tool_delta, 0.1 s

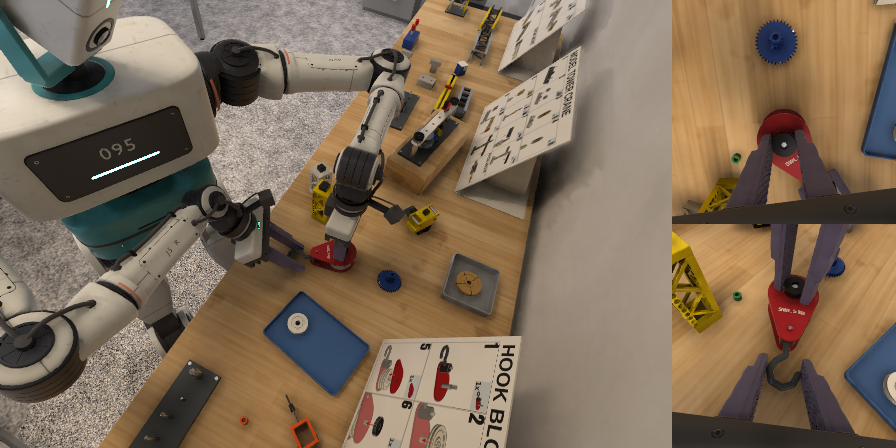R -33 706 378, 60 80 5, 8 0 -100, 42. L 66 672 386, 0 100 0, -36 0 -93, 28. Base. Camera 725, 6 83 56, 100 -8 0

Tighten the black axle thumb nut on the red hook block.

R500500500500500500492 L500500500500500537472 B500500500
